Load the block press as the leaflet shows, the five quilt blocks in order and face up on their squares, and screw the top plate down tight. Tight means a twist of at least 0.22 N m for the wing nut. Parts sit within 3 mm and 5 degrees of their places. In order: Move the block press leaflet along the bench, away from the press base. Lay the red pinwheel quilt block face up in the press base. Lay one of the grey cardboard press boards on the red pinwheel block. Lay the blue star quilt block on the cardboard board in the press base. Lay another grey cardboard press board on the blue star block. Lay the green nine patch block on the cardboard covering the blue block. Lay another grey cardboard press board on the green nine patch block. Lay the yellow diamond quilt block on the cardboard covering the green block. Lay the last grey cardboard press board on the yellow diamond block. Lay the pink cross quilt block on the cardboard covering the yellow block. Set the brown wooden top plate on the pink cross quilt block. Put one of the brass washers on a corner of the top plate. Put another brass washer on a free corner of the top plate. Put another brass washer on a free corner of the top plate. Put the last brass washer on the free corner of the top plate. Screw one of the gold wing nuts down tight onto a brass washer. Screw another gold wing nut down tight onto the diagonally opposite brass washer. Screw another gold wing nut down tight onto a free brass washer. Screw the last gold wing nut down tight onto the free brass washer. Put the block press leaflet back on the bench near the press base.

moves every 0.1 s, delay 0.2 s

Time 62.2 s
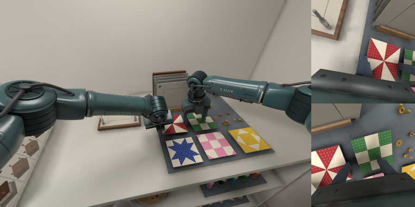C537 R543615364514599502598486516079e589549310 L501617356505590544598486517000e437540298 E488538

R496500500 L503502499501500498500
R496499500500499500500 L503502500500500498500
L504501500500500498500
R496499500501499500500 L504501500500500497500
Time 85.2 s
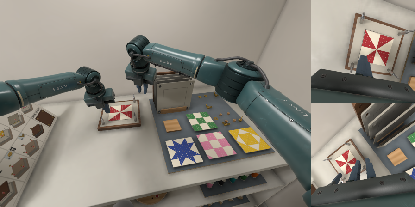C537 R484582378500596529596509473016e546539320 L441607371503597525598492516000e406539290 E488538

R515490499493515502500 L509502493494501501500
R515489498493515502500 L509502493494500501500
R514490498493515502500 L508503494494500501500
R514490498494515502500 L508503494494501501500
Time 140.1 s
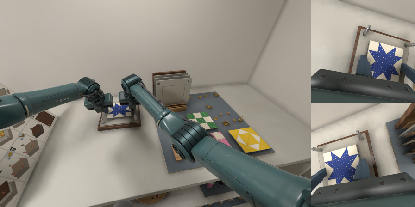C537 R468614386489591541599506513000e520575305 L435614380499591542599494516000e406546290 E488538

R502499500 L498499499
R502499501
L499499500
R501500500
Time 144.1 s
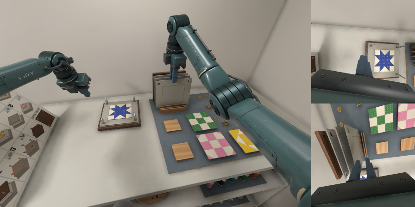C537 R518573384500600507520507402016e545551319 L417591382509591542600492498000e398538285 E488538

R513501504497509500500
R507501502498505500500
R503500501499503500500
R501500500500501500500
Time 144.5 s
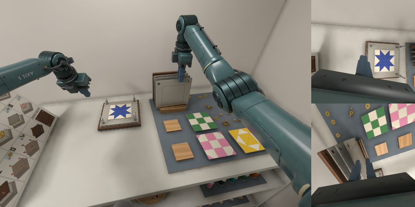C537 R525574386500600500503500400016e546546320 L417591382509591542600492498000e398538285 E488538

hold
hold
hold
B500496504
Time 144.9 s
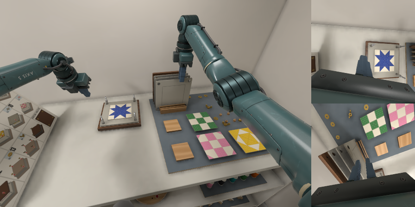C537 R526574386499600499501499400016e546545320 L417591382509591542600492497000e398538285 E488538

B499489511
B498481520
B497475527
B497471532
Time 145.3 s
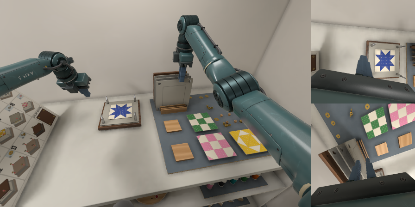C537 R526574386500600499501499400016e546545320 L417591382509591542600492497000e397538286 E488538

B497469534
B497469533
B497472529
B498478524
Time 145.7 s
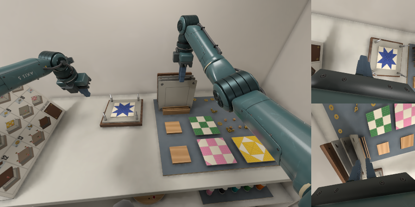C537 R526574386500600499501499400016e545545319 L417591382509591542600492497000e397538287 E488538

B499485517
B499493508
hold
hold
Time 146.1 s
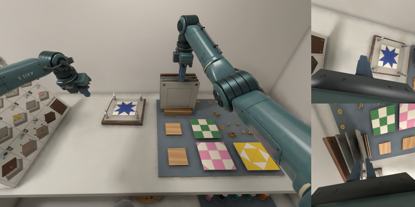C537 R526574386499600499501499400016e546545320 L417591382509591542600492497000e397538286 E488538

hold
hold
hold
hold
R500502500
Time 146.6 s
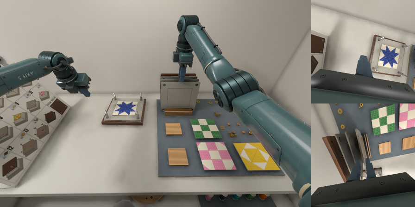C537 R526574386499600499501499400016e546545320 L417591382509591542600492498000e398538285 E488538

R500504500
R500507500
R500508500
R500510499
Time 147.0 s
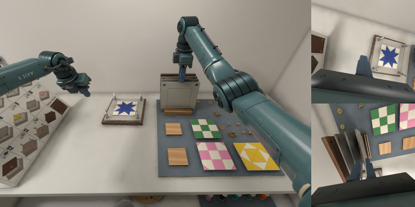C537 R526575386499600499501499400016e546546320 L417591382509591542600492497000e398538285 E488538

R500511499
R500511499
R500509500
R500507500
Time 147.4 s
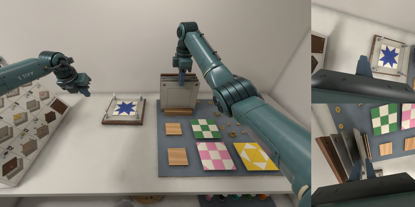C537 R526579386499600499501499400016e547550320 L417591382509591542600492497000e398538285 E488538

R500505500
R500503500
hold
R500500500500500500484
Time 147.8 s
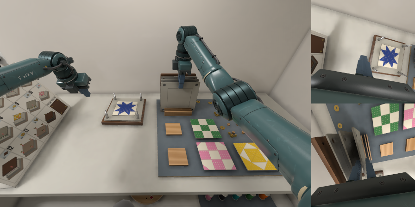C537 R526582386499600499501499400016e547552319 L417591382509591542600492497000e398538285 E488538

hold
hold
hold
hold
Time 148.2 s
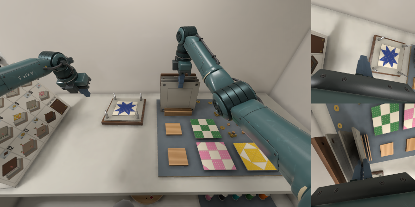C537 R526582386499600499501499400004e547552319 L417591382509591542600492497000e398538285 E488538

hold
R500498500
R501494500
R501489500
R501485500
R500483500
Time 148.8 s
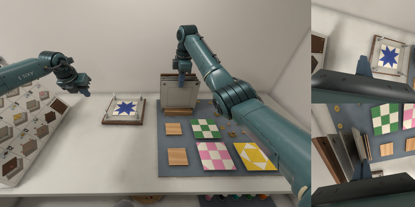C537 R526580386499600499501499400004e547552319 L417591382509591542600492497000e398538285 E488538

R500484500
R500487500
R499492500
R499496501
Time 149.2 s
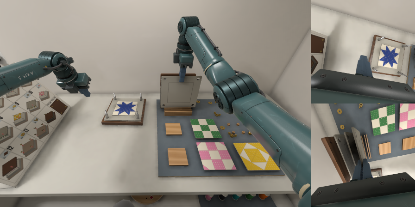C537 R526574386499600499501499400004e546547320 L417591382509591542600492498000e398538285 E488538

hold
hold
hold
R500494498502500500500e516499501
R497495491503498500500e531501501 Le500500500
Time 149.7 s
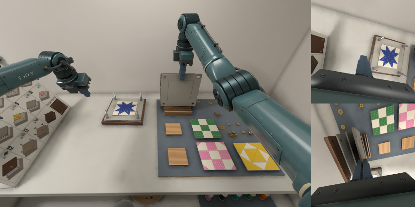C537 R526572386499600500501500400004e546545320 L417591382509591542600492497000e398538285 E488538

R495496480503496500500e536508499
R491494472504494500500e536510496
R490494467506492499500e536510495
R489491465507491499500e533504494
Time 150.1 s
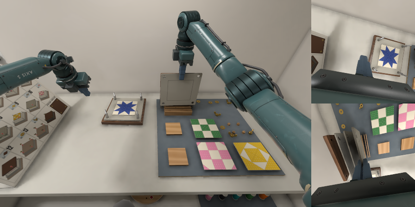C537 R525570382500600504504504400004e556546320 L417590382509590542600492497000e397538285 E488538

R487491466508489498500e526499495
R484492469509488497500e520492496
R483495474509487495500e515487497
R483495477510485495500e512483498
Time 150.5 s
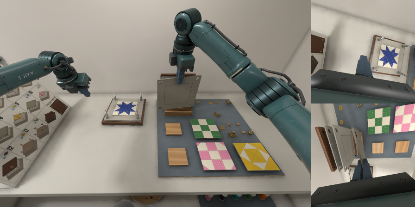C537 R520567369501599515517515403004e569548318 L417590382509591542600492497000e397538286 E488538

R483497477510485494500e509482498
R482498478510485494500e506479498
R481497478510485494500e503476499 Le500498500
R482498478510485494500e501478499
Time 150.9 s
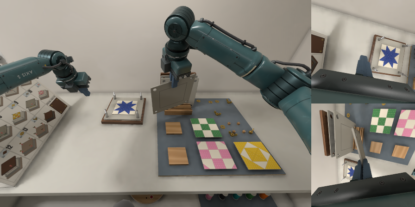C537 R513565358504595530539526412004e575541317 L417590382509591541600492497000e398538285 E488538

R482498478510486494500
R481497478510486494500
R481497479510485494500e489492502
R481497481509485493500
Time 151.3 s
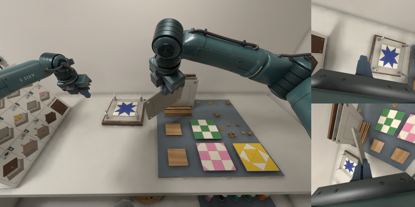C537 R505566349504589546559534427004e575534316 L417592382509591541600492498000e398539285 E488538

R482498485509486492500e486485501
R484499490509488491500e485480501 Le500496500
R486501496508489489500
R487502500508489487500
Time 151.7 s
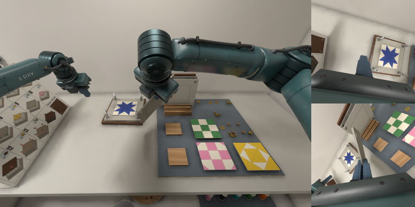C537 R497564341502581558577536447004e569529317 L417591382509591542600492498000e398539285 E488538

R488504501508489486500
R488502502508490486500e480484498
R489502502508490486500e480477496
R489502501508490486500
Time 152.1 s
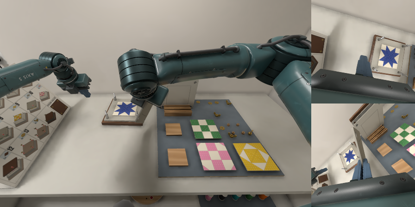C537 R492565341506573569590526465004e561525318 L417592382509591541600492498000e398539285 E488538

R488502501508489487500
R487503502508489487500
R487502502508490487500
R487502502508490486500e480492496
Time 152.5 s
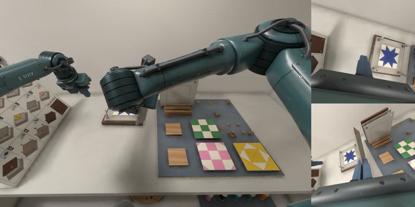C537 R487566342508562578598509482004e553518317 L417591382509591542600492498000e398538285 E488538

R488502502508490486500
R488502502507491487500
R487502501507490487500
R487502501508490487500
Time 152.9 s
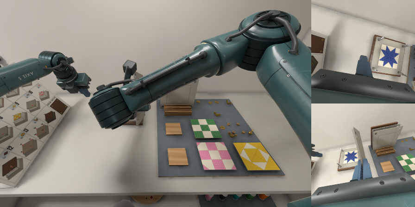C537 R481566343508551586599490497004e544515316 L417591382509591542600492498000e398538285 E488538

R487503501508490487500
R486503502507491486500
R487505505507492484500e479496494
R488509508507493484500
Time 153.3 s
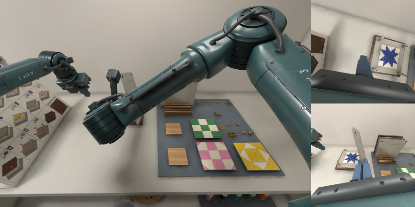C537 R475567343503540592595470509004e537514314 L417591382509591542600492498000e398538285 E488538

R490512510506495483500
R491514512505497482500
R491514513505497482500
R491513513505497483500
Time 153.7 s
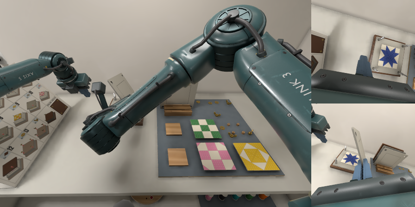C537 R470571347503530595584447514004e528514312 L417591382509591542600492498000e398538285 E488538

R491513513505497482500
R491513513505497482500e485517498
R490512512506497482500e491524502
R491513512506497482500e494528504
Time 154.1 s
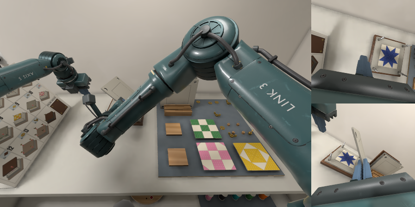C537 R465576352506521598566426513004e520518310 L417591382509591542600492498000e398538285 E488538

R490513513505497482500e495528503
R490513513505497483500e496528502
R490514513505497483500e496527501
R492514514505497484500e495524499
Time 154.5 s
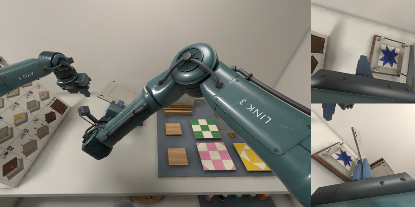C537 R461582358506512599543410508004e516529311 L417591382509591542600492497000e398538285 E488538

R494516514504498486500e496523499
R496517514503499488500e499525499
R497516515503499489500e500524499 Le500495500
R498517515502499490500e500525498
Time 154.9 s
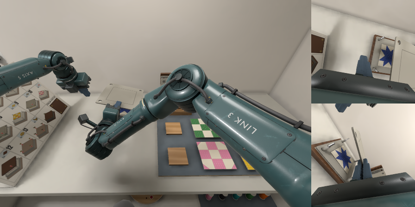C537 R457587364504504600520402503004e514539311 L417590382509591541600492498000e398538285 E488538

R499514514502500492500e500522497
R498514510501500493500e501522497
R498509507501499496500
R500504504501499498500e502509499
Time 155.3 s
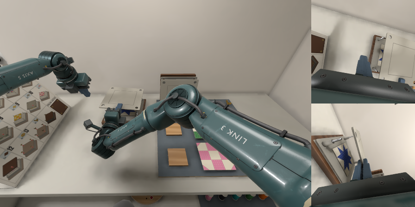C537 R456595370504500600505400500004e514551310 L417591382509591542600492497000e398538286 E488538

hold
hold
hold
hold
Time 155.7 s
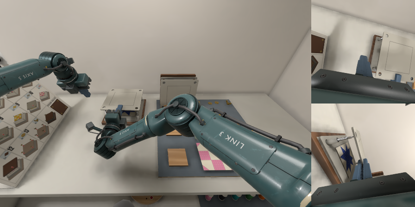C537 R455599372503499600500400499004e515556310 L417591382509590542600492497000e398538285 E488538

hold
R500501501
R501503501500501500500e502506500
R501504500
R501505500e503509499
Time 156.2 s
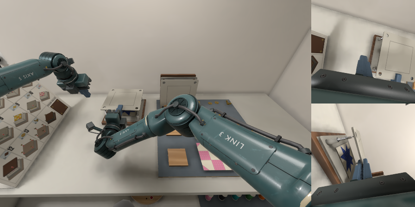C537 R455599373503499600501400499004e515556310 L417591382509591542600492497000e398538285 E488538

R501505500
R501506500e503510499
R500506500
R500505500e502509499
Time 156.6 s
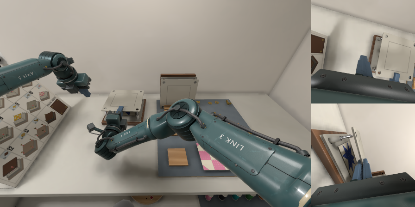C537 R456601373504499600501400499004e516559309 L417591382509591542600492497000e398538285 E488538

R499504500
R500505500499500500500e503509498
R500505500
R501505500e503508499
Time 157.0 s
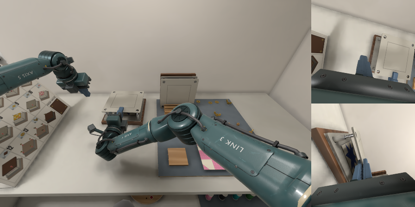C537 R456602373504499600500400499004e517562309 L417591382509591542600492497000e398538285 E488538

R500504500500500500500
R500503500499500500500
R500502500
hold
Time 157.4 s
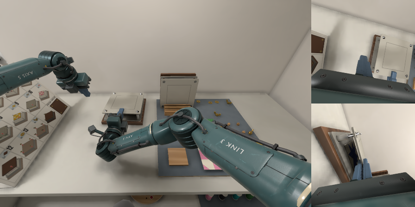C537 R456604373504501600500400501004e518565308 L417590382509591542600492498000e398538285 E488538

hold
hold
R500500499500500500500
R499501499499500500500
hold
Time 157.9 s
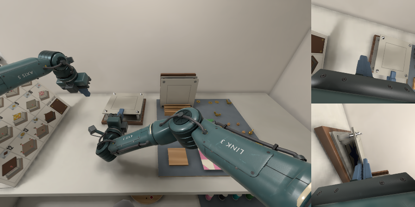C537 R456605373504502600501400502004e518565308 L417590382509591542600492498000e398537285 E488538

R499502500499499500500
hold
R500501500499500500500
R500501500
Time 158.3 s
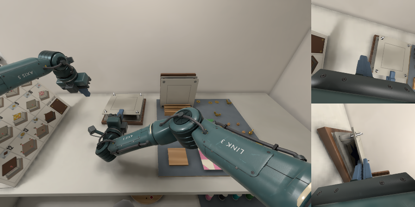C537 R456606372503503600501400503004e518565308 L417590382509591542600492498000e398537285 E488538

R500501500499500500500
R500502500
R500502500499500500500
R500501500499500500500
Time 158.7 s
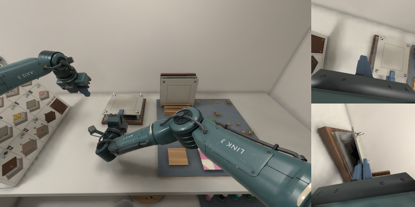C537 R456606373504505600501400505004e518565308 L417590382509591542600492497000e398537285 E488538

R500501500
R500501500
R500502500499500500500
hold
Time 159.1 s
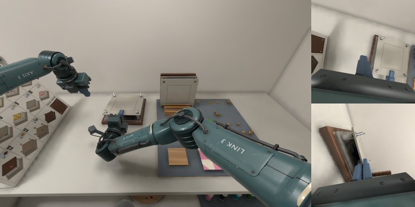C537 R456607373504506600501400506004e518566308 L417590382509591542600492497000e398537285 E488538

R500501500499500500500
R500501500499500500500
R500502500
hold
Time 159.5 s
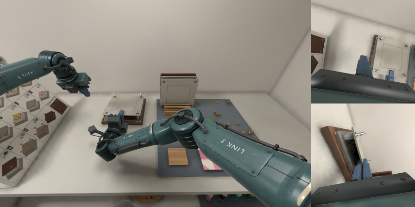C537 R456608373504508600501400508004e519566308 L417590382509591542600492497000e398537285 E488538

R500500500500500500500
hold
hold
R500499500500500500514
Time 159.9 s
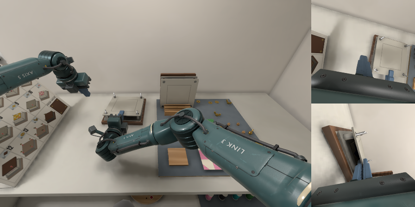C537 R456608373504509600501400509004e519566308 L417590382509591542600492497000e398537285 E488538

R500499500500500500512
hold
hold
hold
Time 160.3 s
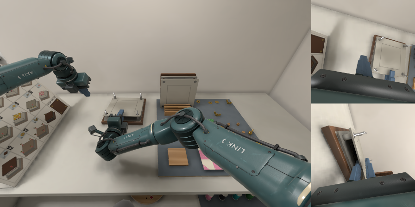C537 R456608373504509600501400509016e519566308 L417590382509591542600492497000e398537285 E488538

R500500500500500500506
hold
hold
hold
hold
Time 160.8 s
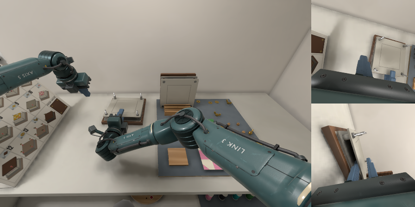C537 R456608373504509600501400509022e519566308 L417590382509591542600492498000e398537285 E488538

R500499498
R500499495
R499499492
R499499489
R499499486
R499499485
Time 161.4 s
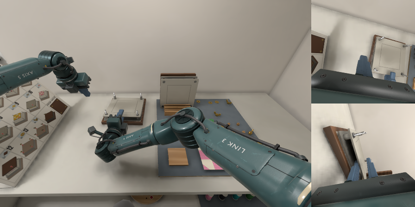C537 R456608371504509600501400509022e519565309 L417590382509591542600492497000e398537285 E488538

R500499486
R500499488
R501499492
R500500495
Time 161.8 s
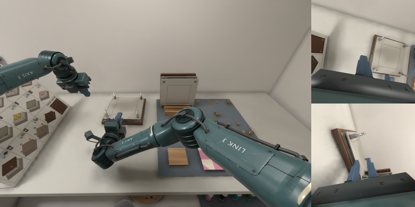C537 R455607365503509600501400509022e519566309 L417590382509591542600492497000e398537285 E488538

hold
hold
R500500500
hold
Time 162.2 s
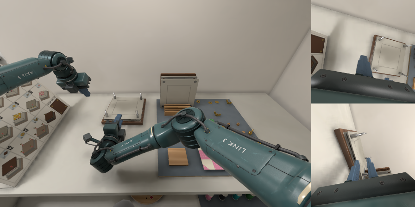C537 R455607362504509600501400509022e520566309 L417590382509591542600492497000e398537285 E488538

R500500499500500501478
R502499499499500502500 L501500499
R505497498497501503500 L503500498
R510494495494501506500 L506500497
R514493492492501510500 L508500496
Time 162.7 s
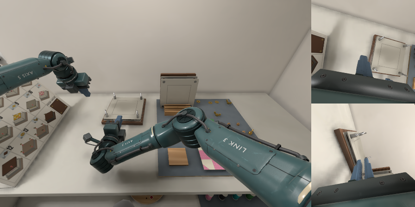C537 R456607362504510599502401510005e520566309 L418590382509591542600492498000e397537285 E488538

R518491492490502512500 L510500495
R520490491489503513500e528491511 L511500495
R520490489489503514500 L511500495
R520491489489503514500 L512500495
